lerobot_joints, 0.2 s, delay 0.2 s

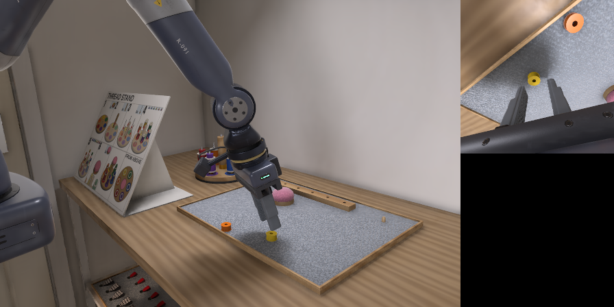R joints 36 54 94 7 17 -12, 465 -282 50, 24 -13 -96, 49 87 0, 34. Torso joints 589. Base. Camera -20 -650 333, 70 67 -25, 68 -73 -5
{"j1.pos": 35.7, "j2.pos": 53.7, "j3.pos": 93.5, "j4.pos": 6.6, "j5.pos": 17.1, "j6.pos": -12.3, "grip.pos": 31, "t1.pos": 589.1, "forward.pos": 0.0, "left.pos": 0.0, "turn_left.pos": 0.0}

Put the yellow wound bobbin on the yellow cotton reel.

{"j1.pos": 36.2, "j2.pos": 57.2, "j3.pos": 92.9, "j4.pos": 7.8, "j5.pos": 14.3, "j6.pos": -14.1, "grip.pos": 31, "t1.pos": 589.1, "forward.pos": 0.1, "left.pos": 0.2, "turn_left.pos": 0.0}
